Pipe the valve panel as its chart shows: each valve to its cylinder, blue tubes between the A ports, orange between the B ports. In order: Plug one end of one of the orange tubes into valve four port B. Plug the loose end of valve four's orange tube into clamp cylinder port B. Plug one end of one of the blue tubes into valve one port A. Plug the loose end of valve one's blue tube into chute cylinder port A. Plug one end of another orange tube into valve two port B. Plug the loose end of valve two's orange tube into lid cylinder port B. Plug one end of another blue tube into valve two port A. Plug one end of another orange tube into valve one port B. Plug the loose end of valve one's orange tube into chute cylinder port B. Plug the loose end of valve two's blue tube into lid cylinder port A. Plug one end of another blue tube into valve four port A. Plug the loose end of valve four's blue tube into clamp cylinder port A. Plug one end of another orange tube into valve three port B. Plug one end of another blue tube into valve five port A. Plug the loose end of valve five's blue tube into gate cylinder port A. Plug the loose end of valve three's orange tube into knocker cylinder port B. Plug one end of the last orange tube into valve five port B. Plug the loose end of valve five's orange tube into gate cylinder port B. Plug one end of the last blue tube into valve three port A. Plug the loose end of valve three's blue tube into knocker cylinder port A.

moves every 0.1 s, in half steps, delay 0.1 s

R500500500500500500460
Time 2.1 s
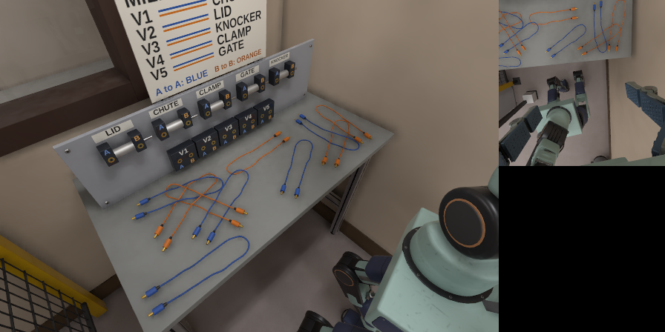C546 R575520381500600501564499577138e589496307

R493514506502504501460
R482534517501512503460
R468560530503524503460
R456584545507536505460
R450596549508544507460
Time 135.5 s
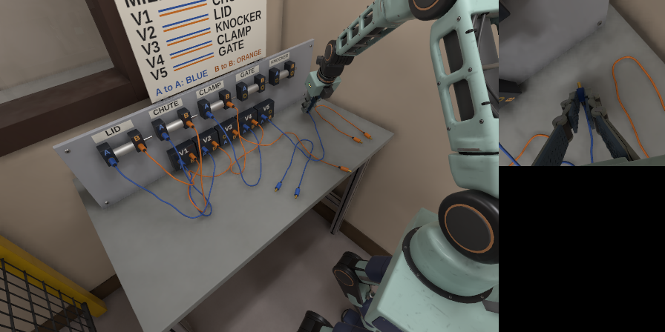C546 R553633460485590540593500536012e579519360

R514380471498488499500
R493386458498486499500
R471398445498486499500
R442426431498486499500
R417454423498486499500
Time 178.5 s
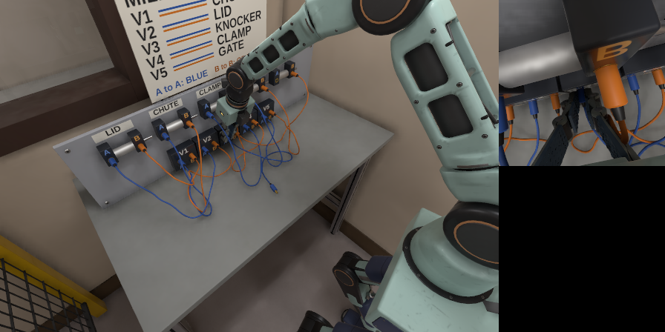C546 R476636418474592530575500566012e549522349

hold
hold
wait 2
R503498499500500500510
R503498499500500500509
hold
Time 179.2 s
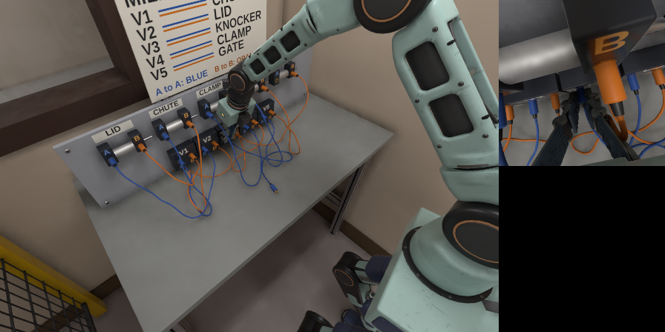C546 R477636418473591531575500566017e549522349

R501500498
R502502496
R504498495
R507484494
R507472492
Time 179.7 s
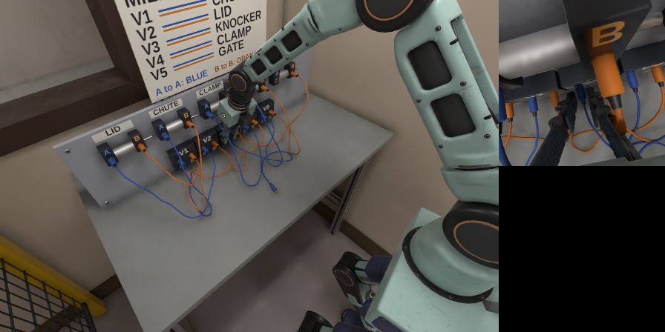C546 R477636417473591531575500566021e549521348

R504480495
R501494498
hold
hold
R494498489500500500486
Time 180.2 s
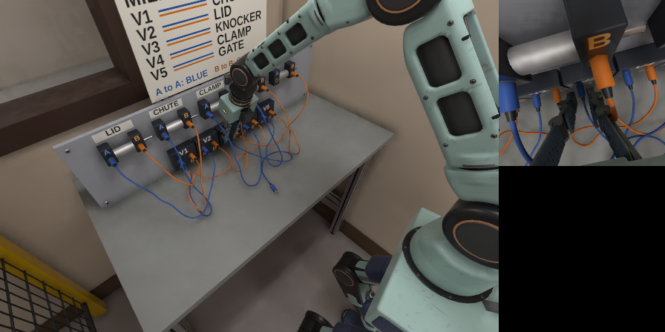C546 R478632416473591531575500566021e551519347

R488496478e499496493
R485490472
R493478475
R521448474
R550422473498500499500
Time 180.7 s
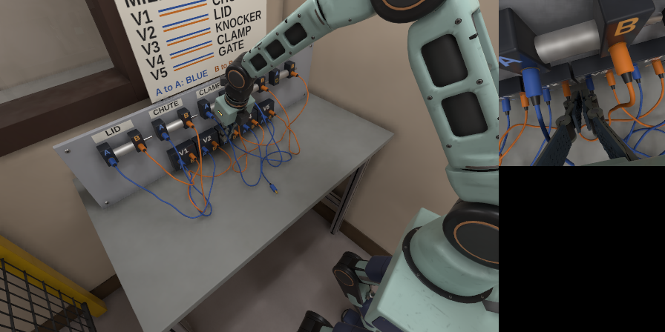C546 R476628410473591531575500566004e554514341

R551424480
R542442482498498499500
R539444479498486499500
R541436474498472499500
R537450472498454499500
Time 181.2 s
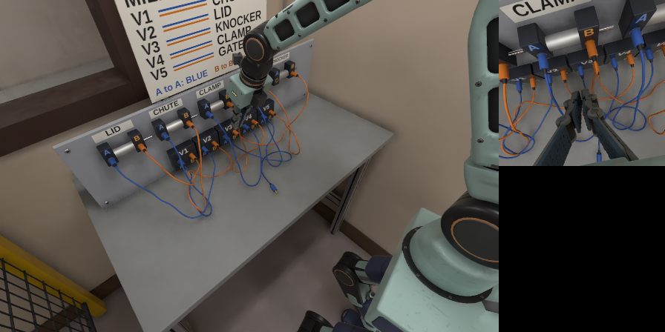C546 R489609404471591529570500571004e569504332

R524474473500438500500
R519498475497432501500
R518510471497430501500
R518518473497432501500
R518520473500434500500
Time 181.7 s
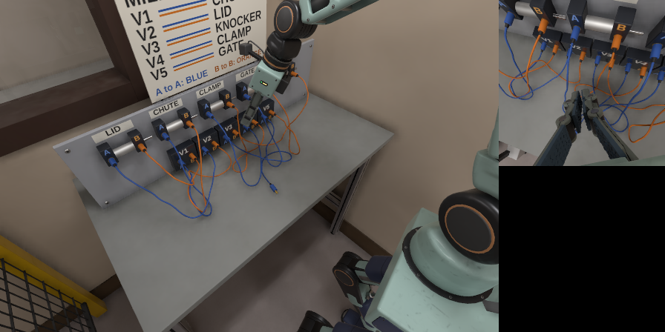C546 R496606396460591508519500598004e580504336

R517522475500432500500
R518522473497430501500
R517524475497432501500
R516526476500434500500
R517526475500432500500
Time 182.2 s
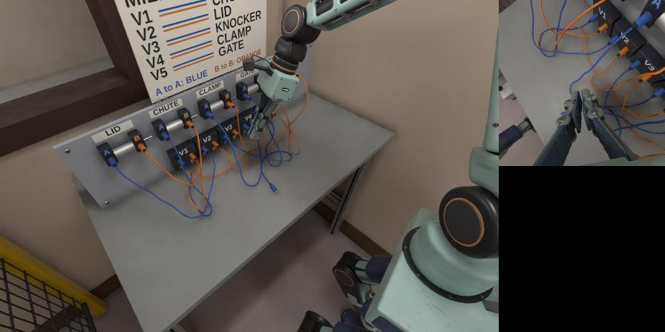C546 R501612388464592482456500590004e584510350

R518526477500432500500
R518528477500432500500
R516528476500434500500
R516530476500434500500
R515528480500434500500
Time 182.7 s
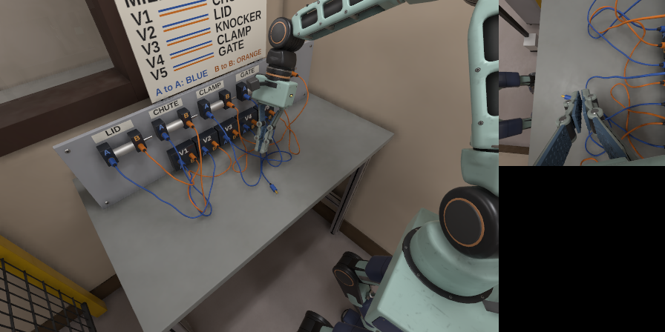C546 R505619383480592465413500550004e583518359

R515528480500434500500
R515532480500434500500
R514532482500434500500
R512532486500436500500
R511530489500444500500
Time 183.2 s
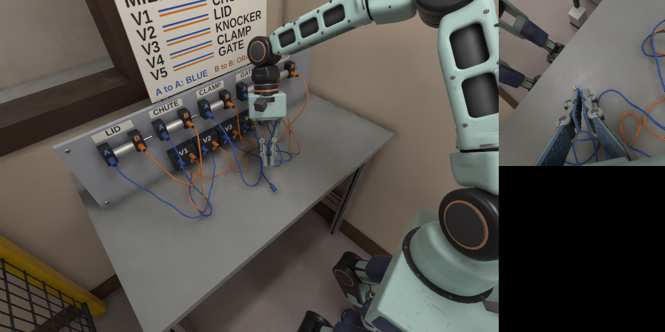C546 R510628377507592461402500482004e574528368

R508528490500458500500
R507528492500476500500
R507526494502490501500
R504516495502496501500
hold
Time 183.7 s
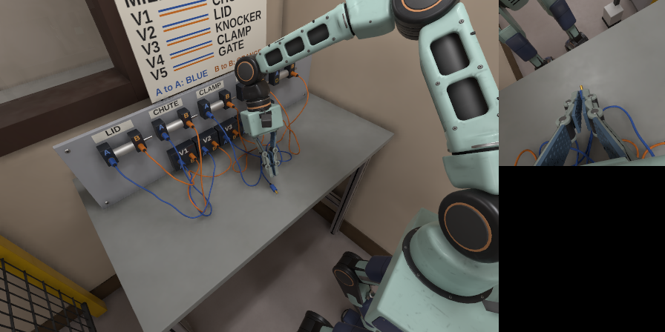C546 R512636375518592465411500455004e571532370

hold
hold
R500500500500500500526
hold
hold
hold
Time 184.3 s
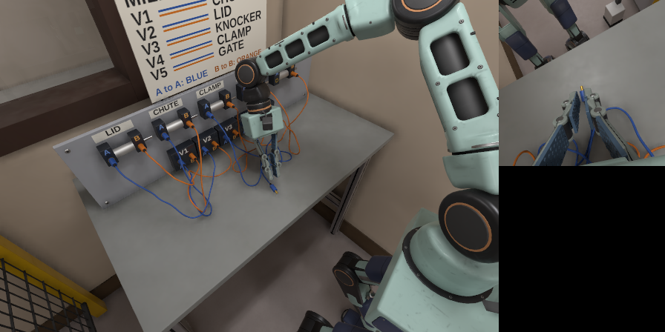C546 R512636374518592465411500455023e571532370

hold
hold
R499510502
R501528503
R502542501
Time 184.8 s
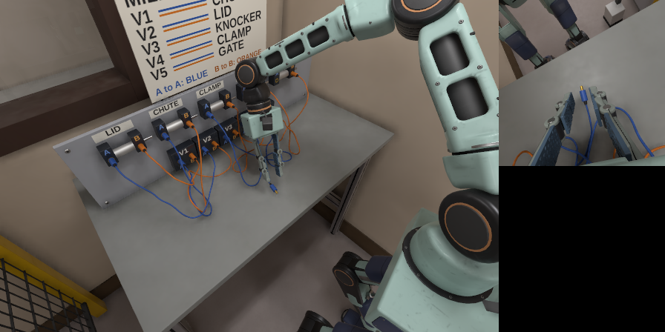C546 R512637375518592465411500455030e571532370

R502546501
R499540502
R499530502
R502518501
R502506501
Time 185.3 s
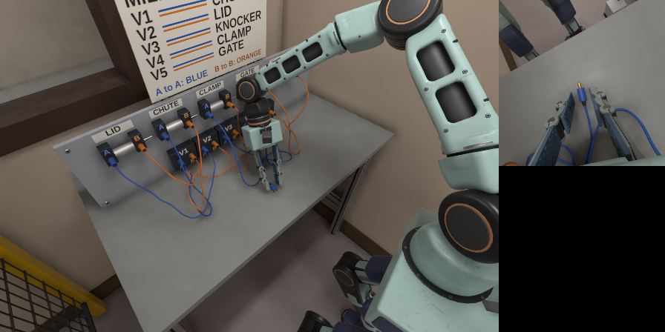C546 R512648375518592464411500455030e569538374

R500500500
hold
hold
R500500500500500500470
hold
hold
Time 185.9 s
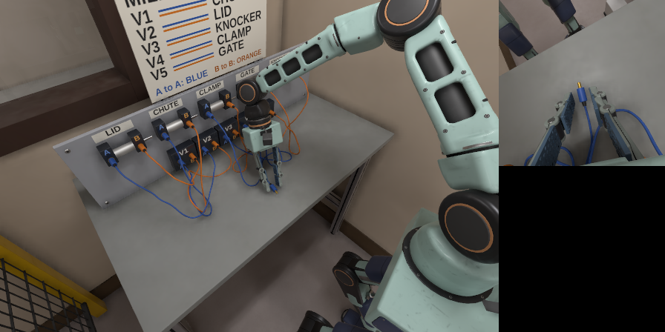C546 R512648375518592465411500455026e569538374

hold
hold
hold
R500486500
R500460500
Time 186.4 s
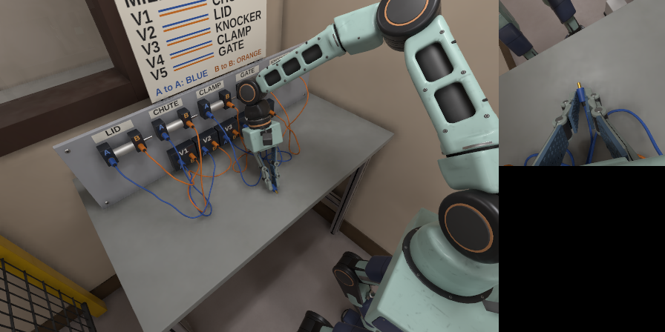C546 R512648375518592465411500455012e569538374

R500434500500516500500
R500420500498542499500
R500412504498558499500
R503414510498566499500e553450465
R507424520498568499500
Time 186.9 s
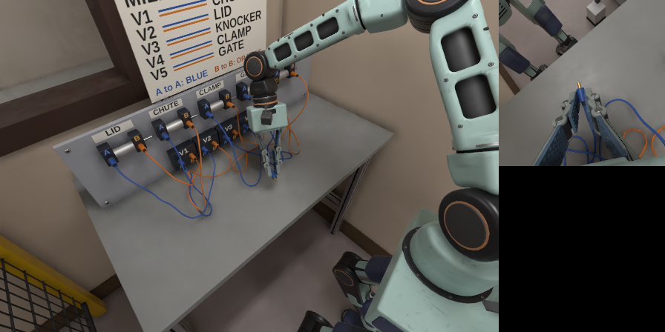C546 R512631375508592461402500480012e576527367

R512432533498566499500
R517442544498566499500
R521452554498566499500
R526462563499568502500
R528472568499568502500
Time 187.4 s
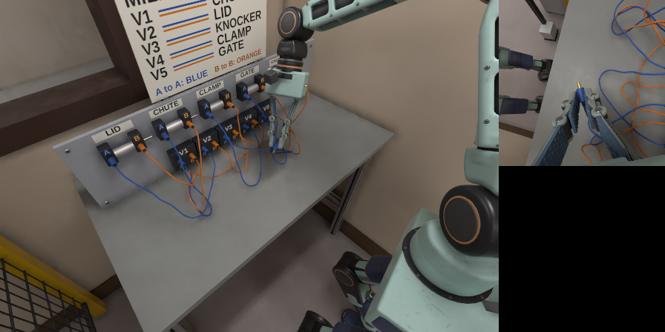C546 R517612387480591465413500550012e591514355

R530478569500566500500
R530480570500566500500
R531482571500568500500
R531482571501566498500
R531482573501568498500
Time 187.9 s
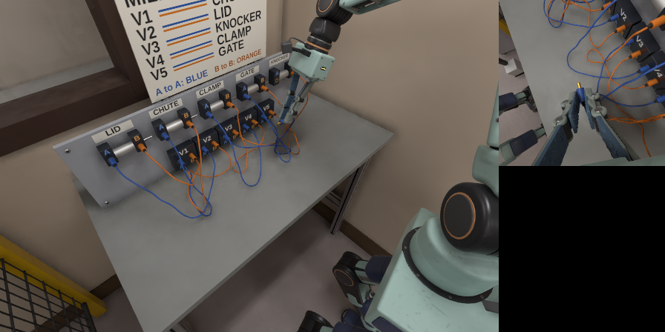C546 R524606404463591481455500589012e595510349

R531482571500566500500
R532482574502568501500
R531484573503568499500
R525486575501568498500
R518490577501566498500
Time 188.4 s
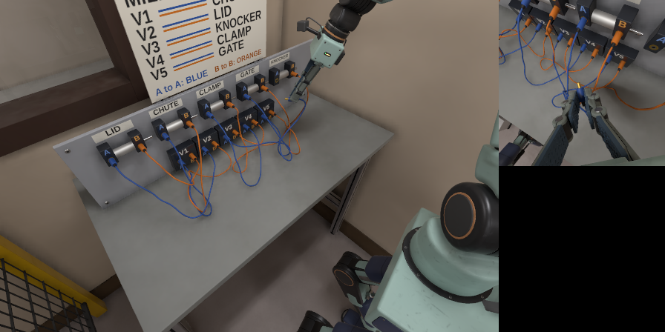C546 R534601427460591510525500597012e593507344

R509500579503566499500
R493508579503568499500
R480516574503556499500
R468524563503532499500
R467526549503516499500
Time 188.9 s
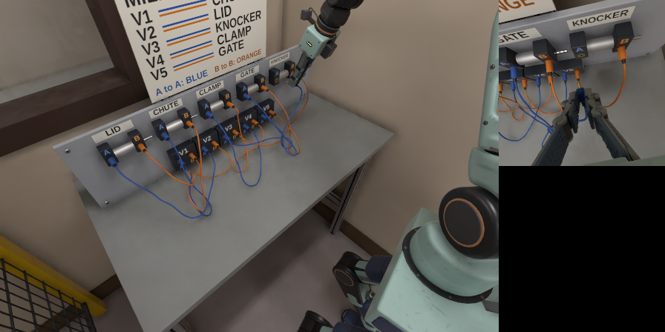C546 R533602448472591530573500568012e583511351

R474520532
R483510515
R493504506
hold
hold
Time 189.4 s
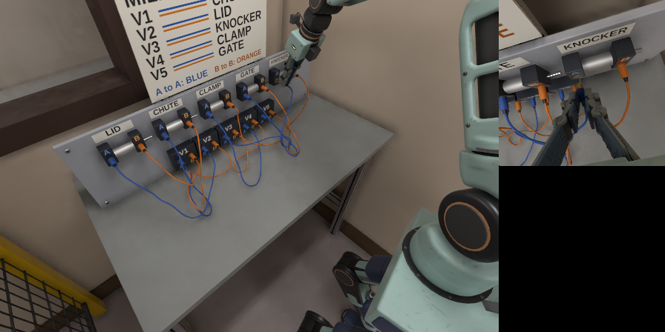C546 R528606454473591532576499565012e580515355

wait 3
R496500505
R491502511
R489502515
R490500513
R489496515
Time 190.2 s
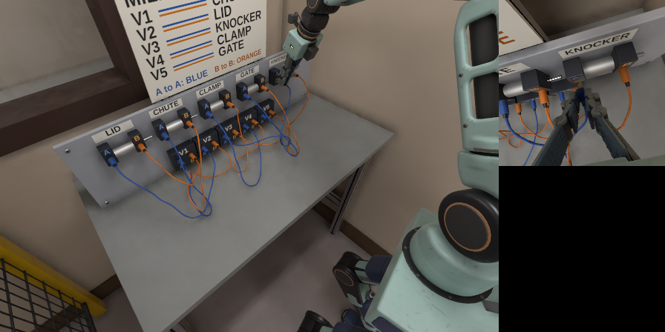C546 R526606456474591532576499565012e578517358

R485496515
R481496520501502503500
R479496524
R480496522
R488498514
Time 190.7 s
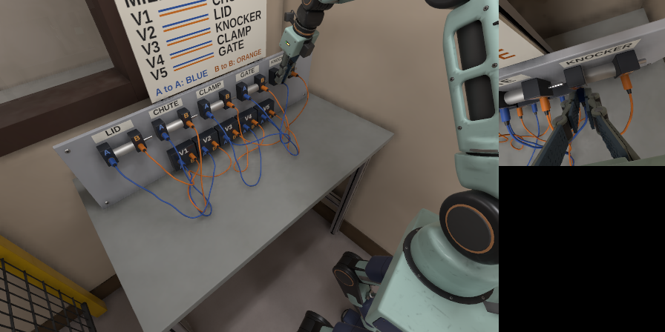C546 R524606459475592530577500564012e576520361

R496500505
R503500497
R504500495
hold
hold
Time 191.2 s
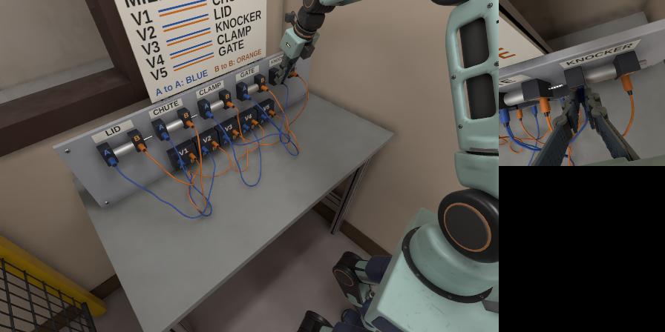C546 R524606458473591532577500564012e577518359

R502498496498500499518
R501498498
R501500498
R501502498
R503500497
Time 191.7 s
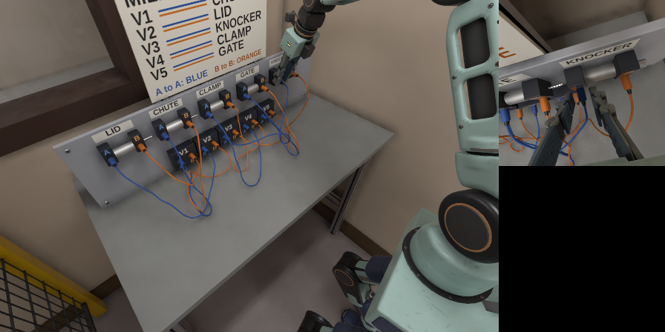C546 R525606458473591532577500564030e577518359

R507496494
R516488481
R529476462
R546462435497500497500
R556454411492500493500
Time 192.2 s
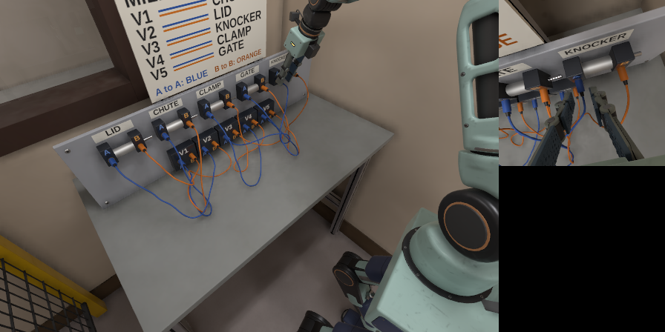C546 R530602452473591532577500564030e581511350

R554450395490500492500
R545454389489498491500
R537456383487498490500
R531460387489500491500
R526466400490500492500
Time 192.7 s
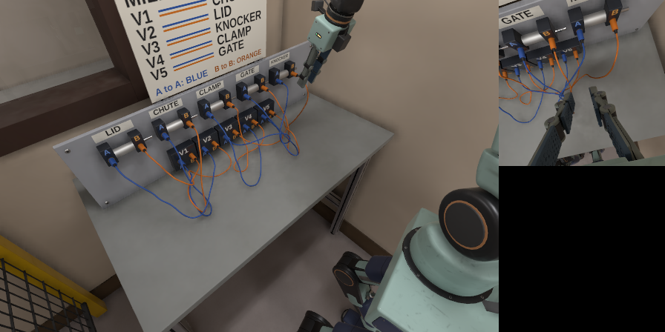C546 R542590422480595525576499564030e586499323

R518474423492500494500
R513482447
R507488466
R505494483
hold
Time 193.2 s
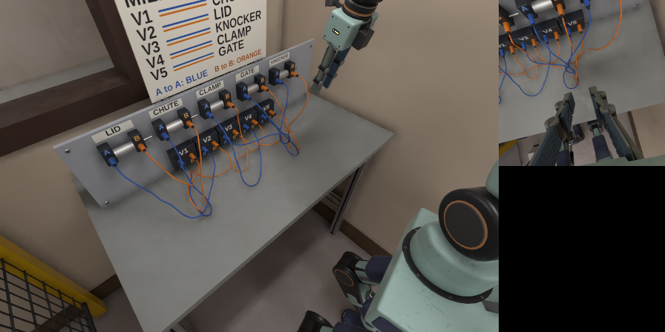C546 R546584406483596521577499564030e587496311

R500500500
hold
hold
hold
hold
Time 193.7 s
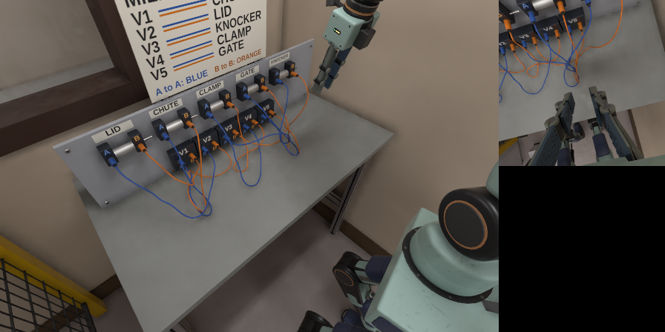C546 R547584406483596521577499564030e587496311

hold
hold
hold
hold
hold
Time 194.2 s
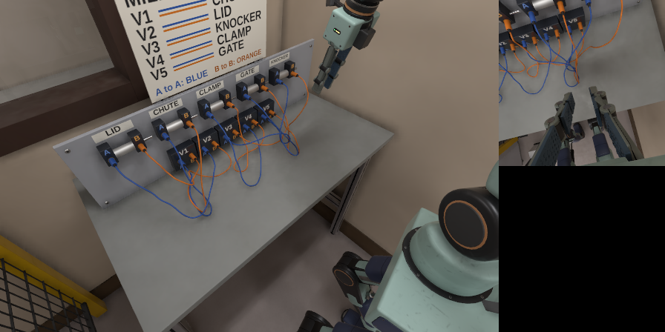C546 R547584406483596521577499564030e587496311

done
